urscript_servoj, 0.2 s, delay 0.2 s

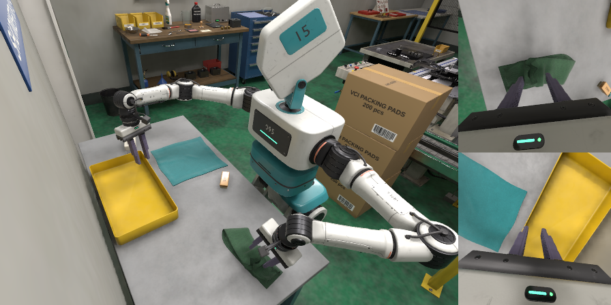R joints 91 44 -79 69 -85 101 -85, 548 -302 943, -5 13 -99, 93 37 0, 34. L joints 103 83 -108 128 -80 69 52, 345 261 865, 5 -34 -94, 16 -93 34, 60. Torso joints 306. Base. Camera 702 557 1636, -44 -65 -62, -85 53 6
servoj([1.5919, 0.7664, -1.3737, 1.2095, -1.4888, 1.7634, -1.4813]) # right
rq_move(186) # right
servoj([1.7960, 1.4469, -1.8933, 2.2378, -1.3907, 1.1964, 0.9038]) # left
rq_move(136) # left
set_torso([0.306])
set_base([0.000, 0.000, 0.0000])

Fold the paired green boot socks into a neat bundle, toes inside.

servoj([1.5911, 0.7643, -1.3742, 1.2049, -1.4892, 1.7627, -1.4839]) # right
servoj([1.8731, 1.3237, -1.7974, 2.2585, -1.3412, 1.3299, 1.0787]) # left
rq_move(156) # left
set_base([0.000, 0.000, 0.0002])
